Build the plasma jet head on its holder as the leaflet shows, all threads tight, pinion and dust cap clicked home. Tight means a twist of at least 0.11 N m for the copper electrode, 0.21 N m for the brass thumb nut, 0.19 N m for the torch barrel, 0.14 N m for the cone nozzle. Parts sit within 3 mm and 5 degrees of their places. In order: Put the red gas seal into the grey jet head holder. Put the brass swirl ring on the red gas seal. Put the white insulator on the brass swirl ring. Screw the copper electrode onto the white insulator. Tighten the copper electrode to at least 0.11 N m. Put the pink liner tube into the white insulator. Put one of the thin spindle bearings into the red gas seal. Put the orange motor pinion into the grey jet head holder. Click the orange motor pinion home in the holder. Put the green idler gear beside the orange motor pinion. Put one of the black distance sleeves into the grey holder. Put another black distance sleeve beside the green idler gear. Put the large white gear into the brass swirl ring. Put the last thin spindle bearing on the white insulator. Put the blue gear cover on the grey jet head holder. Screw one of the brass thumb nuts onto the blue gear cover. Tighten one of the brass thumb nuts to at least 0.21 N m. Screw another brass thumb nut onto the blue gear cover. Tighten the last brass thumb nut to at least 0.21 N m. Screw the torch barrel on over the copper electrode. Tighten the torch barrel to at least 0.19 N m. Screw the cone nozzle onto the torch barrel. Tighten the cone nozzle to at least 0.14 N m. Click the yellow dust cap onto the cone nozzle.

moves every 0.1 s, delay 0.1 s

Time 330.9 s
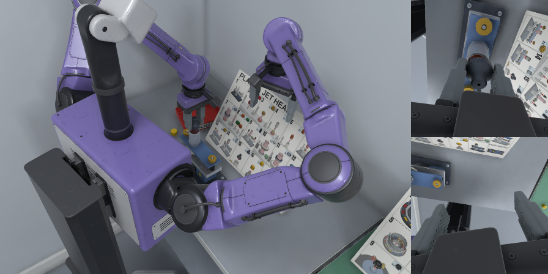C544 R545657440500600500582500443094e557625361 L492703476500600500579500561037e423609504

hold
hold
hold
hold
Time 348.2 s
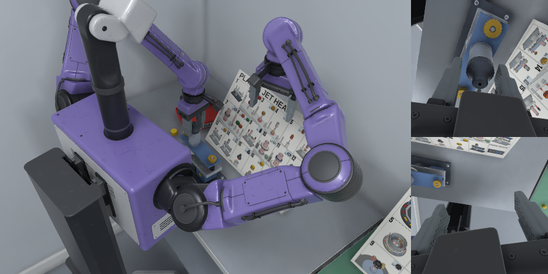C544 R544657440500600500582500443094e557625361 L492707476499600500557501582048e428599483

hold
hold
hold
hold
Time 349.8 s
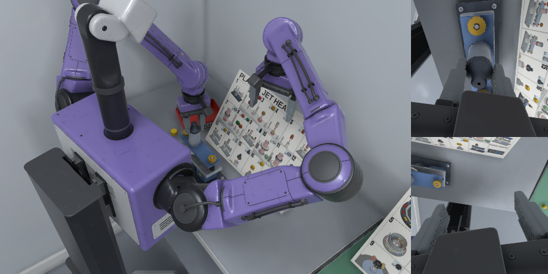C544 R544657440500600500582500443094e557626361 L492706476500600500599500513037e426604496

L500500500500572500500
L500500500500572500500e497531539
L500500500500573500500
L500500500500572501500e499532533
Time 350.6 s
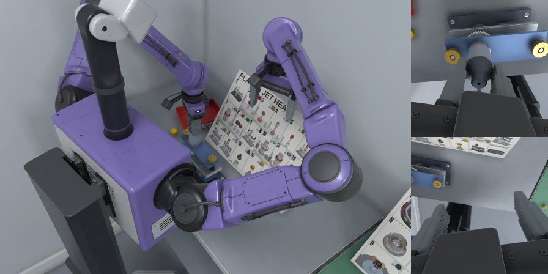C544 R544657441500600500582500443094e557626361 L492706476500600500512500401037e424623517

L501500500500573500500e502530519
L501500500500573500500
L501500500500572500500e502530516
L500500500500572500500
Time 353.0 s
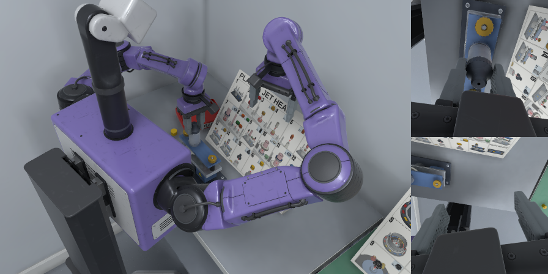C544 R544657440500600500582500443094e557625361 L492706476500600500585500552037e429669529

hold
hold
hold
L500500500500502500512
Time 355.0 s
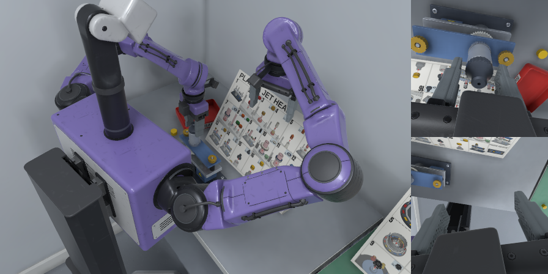C544 R544657440500600500582500443094e557625361 L492707476500600500424500565049e426650528

L500499500500432500500
L500499500500432500500e498476493
L500500500500432500500
L500500500500432500500e498475491
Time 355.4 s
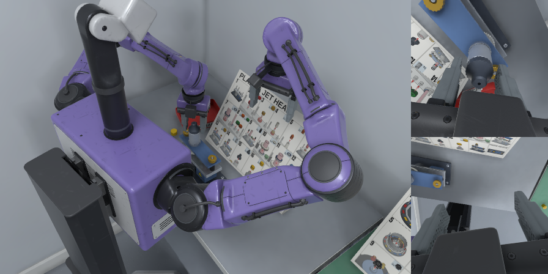C544 R544657440500600500582500443094e557625361 L492706476500600500400500506049e426642526

L500499500500432500500
L499497500500435500500e497475490
L499485500500452500500
L498471502500471501500
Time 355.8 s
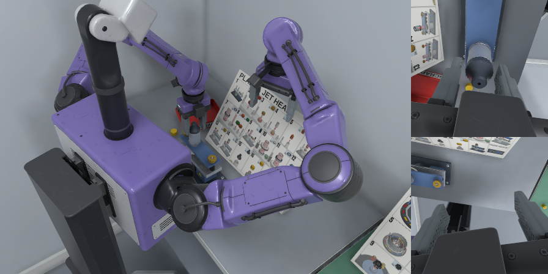C544 R544657440500600500582500443094e557625361 L492705476500600500419500441049e425634523

L496460509500481500500
L491458517500481500500e474483494
L485474528500478500500e467493500
L480495536500476501500e464505506
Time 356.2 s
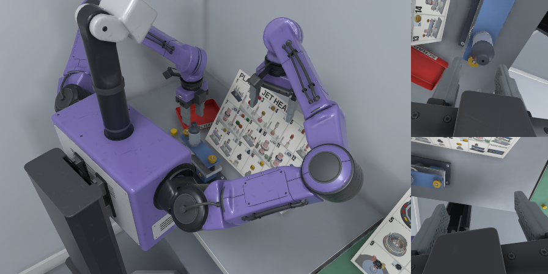C544 R544657440500600500582500443094e557626361 L490694480501600500435501424049e417628521

L479518540500475501500
L479534541500474501500
L480543539500474500500
L480547537500474500500
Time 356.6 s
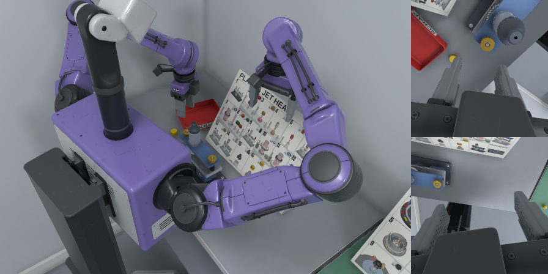C544 R544657441500600500582500443094e557625361 L484701493500600500459500409049e407633524

L481549536501474500500e476527509
L481550535501474500500e478528508
L481551535501474500500e480527506
L481551535500474500500e481525504
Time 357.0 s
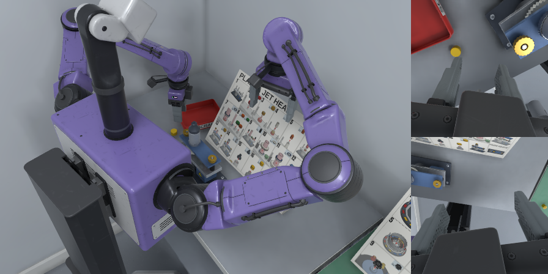C544 R544657440500600500582500443094e557625361 L478717505500600500486500401049e400642527

L482551534500474500500e482526504
L482550531500475500500
L485547525501477500500
L489541518501481500500
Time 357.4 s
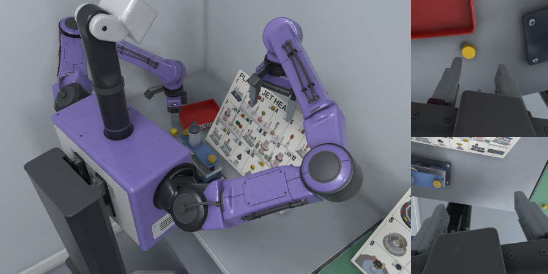C544 R544657440500600500582500443094e557625361 L472735515500600500517500401049e395650528

L494528511501487500500
hold
hold
hold
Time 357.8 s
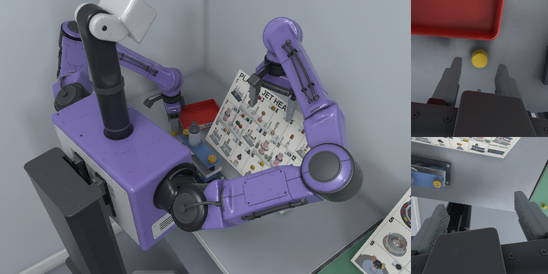C544 R544657440500600500582500443094e557625361 L471740518500600500525500403049e395652529

hold
L500510499
L501520499
L501525499
L501523500
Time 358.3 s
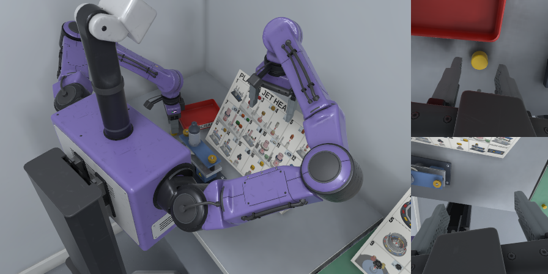C544 R544657440500600500582500443094e557625361 L471744517500600500525500403049e397653529

L500516500
hold
hold
hold
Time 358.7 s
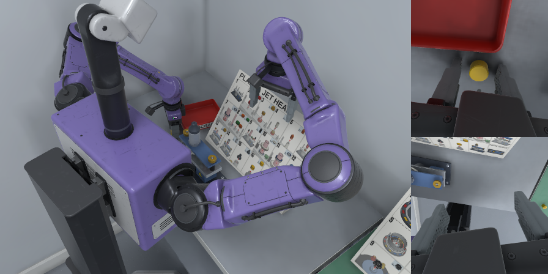C544 R544657440500600500582500443094e557625361 L471749517500600500525500403049e399654530

hold
hold
L500500500500500500460
L500500500500500500460
L500500500500500500460
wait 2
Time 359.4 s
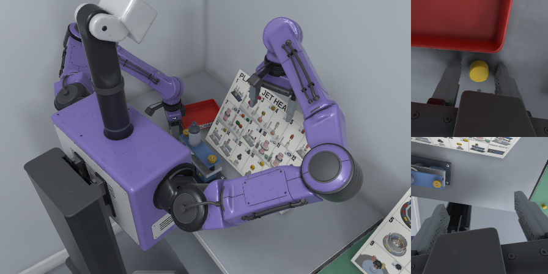C544 R544657440500600500582500443094e557625361 L471749517500600500525500403047e399654530

L500500500500500500467
hold
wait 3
L501492499e497500499
L501478498500499500500e492496498
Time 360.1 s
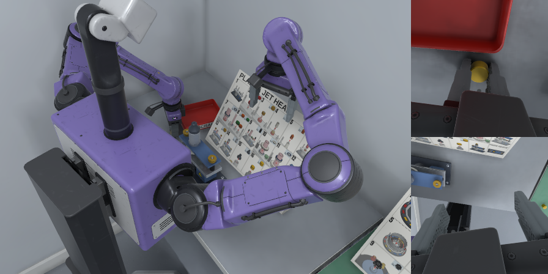C544 R544657440500600500582500443094e557625361 L471748517500600500525500403025e398654530

L504461493500497500500e492487496
L507447487500496500500e494480495
L511440478500494500500e501474494
L515438469500494501500e509469494
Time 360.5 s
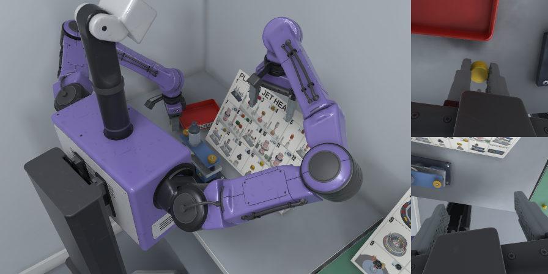C544 R544657440500600500582500443094e557625361 L474732513501600500530500405025e396649528

L519438463500494501500e517465493
L520439460499494501500e522462491
L521440458499494501500e524460488
L521440458499494500500e524459485
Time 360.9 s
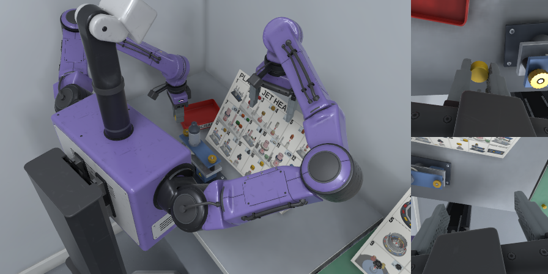C544 R544657440500600500582500443094e557625361 L480713501500600500536500407025e402638526

L521440457499493500500e525459482
L521440457499493500500e525460479
L522449456500494500500e527463478
L522463454500494500500e531468478
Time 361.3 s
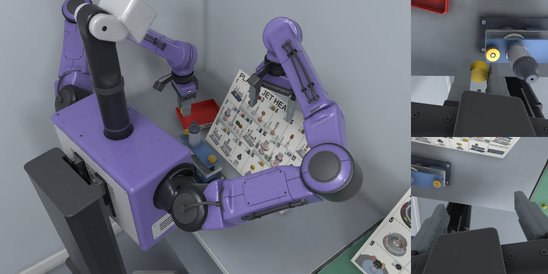C544 R544657440500600500582500443094e557625361 L486697489500600500542500409025e409625520

L521483458499495500500
L517503465499496500500
L512513476499497500500
L506512487
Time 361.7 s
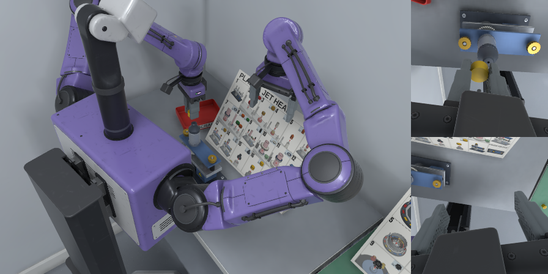C544 R544657440500600500582500443094e557625361 L492694478499600500546501411025e419619515

hold
hold
L500501499
hold
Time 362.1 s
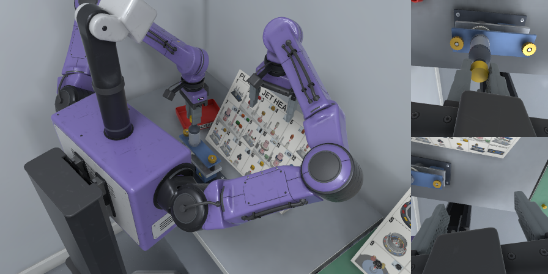C544 R544657440500600500582500443094e557625361 L492696476500600500547500412025e421619514

hold
L500503500
L500506500
L500508500
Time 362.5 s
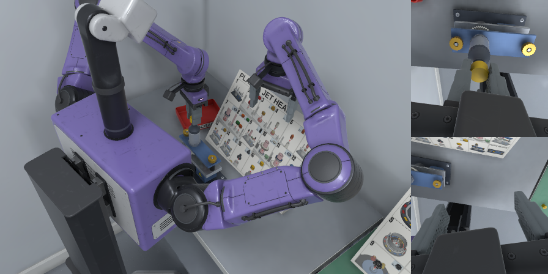C544 R544657440500600500582500443094e557625361 L492697476500600500547500412025e421619514

L500510500
L500511500
L500512500
L500511500
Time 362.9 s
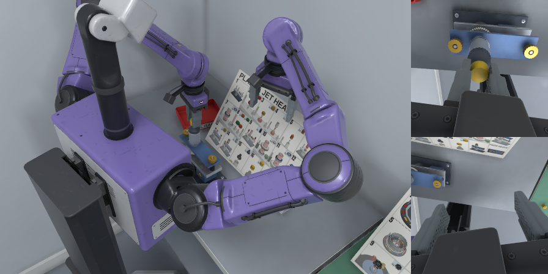C544 R544657440500600500582500443094e557625361 L492700476500600500547500412025e422620515

L500510500
L500508500
L499509500e503506503
hold
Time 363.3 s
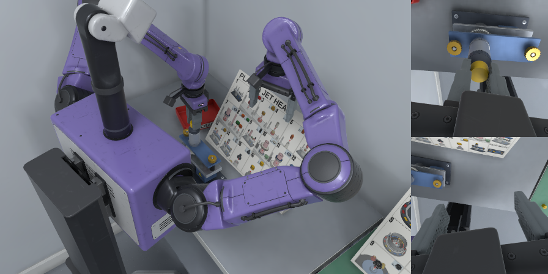C544 R544657440500600500582500443094e557625361 L492701476500600500547500412025e423620515

hold
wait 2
L500504500
L500501500
L500499500
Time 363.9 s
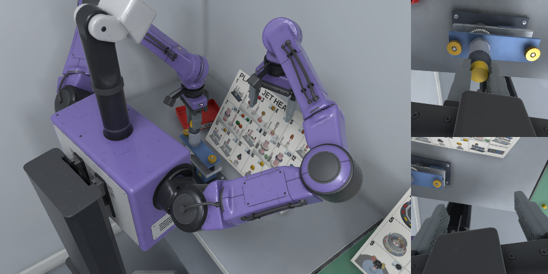C544 R544657440500600500582500443094e557626361 L492701476500600500547500412025e423621516

L500497500
hold
hold
hold
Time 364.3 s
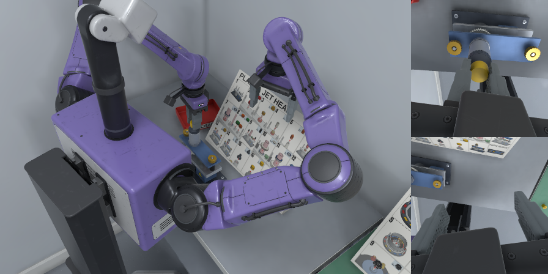C544 R544657441500600500582500443094e557626361 L492701476500600500547500412025e422621515

L500497500500500500540
L500497500500500500540
L500497500500500500540
L499500499500500500515
hold
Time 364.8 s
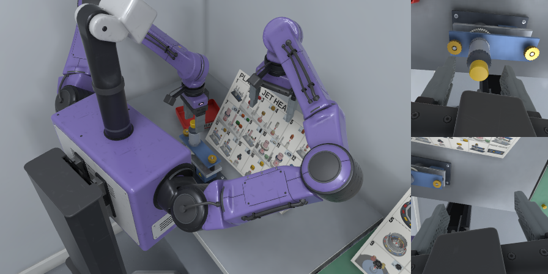C544 R544657440500600500582500443094e557625361 L492700476500600500547500412065e422620515

hold
L499498501
L497486505
L495474511
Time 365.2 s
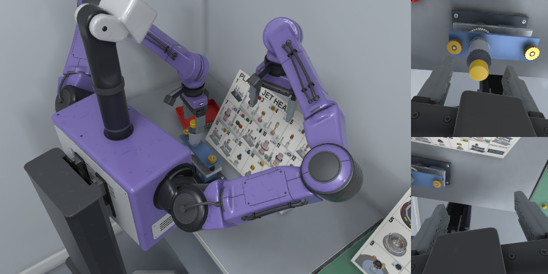C544 R544657440500600500582500443094e557626361 L492700476500600500547500412070e421620515

L489468522e472498502
L482469534e463504506
L475476548e455513511
L471483558e450519512
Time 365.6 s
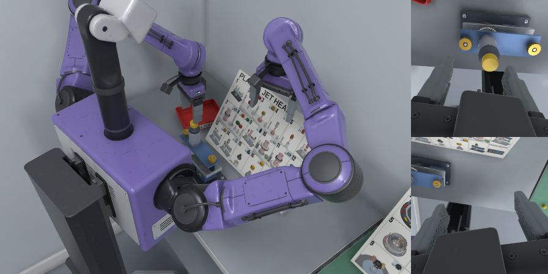C544 R544657440500600500582500443094e557625361 L489691483500600500547500412070e411621517

L468488563e450524511
L468491563e454526508
L472493555e462523505
L477495544e472518503
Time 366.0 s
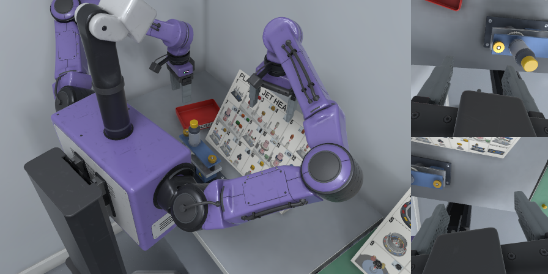C544 R544657441500600500582500443094e557626361 L479686503501600499547499412070e395628520

L485497528e483511502
hold
hold
L499500502
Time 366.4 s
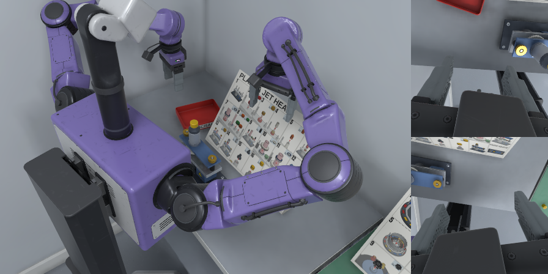C544 R544657440500600500582500443094e557625361 L475685512500600499547499412070e391631520

hold
hold
hold
hold
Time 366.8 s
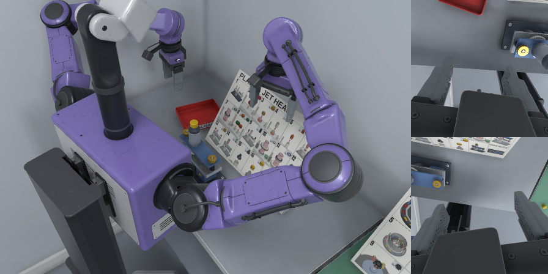C544 R544657440500600500582500443094e557625361 L475685512500600500547500412070e391631520

hold
hold
hold
hold
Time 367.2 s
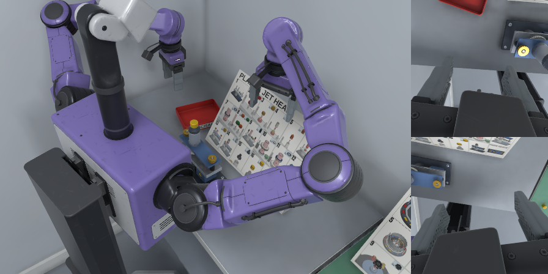C544 R544657440500600500582500443094e557625361 L475685512500600500547500412070e391631520

done
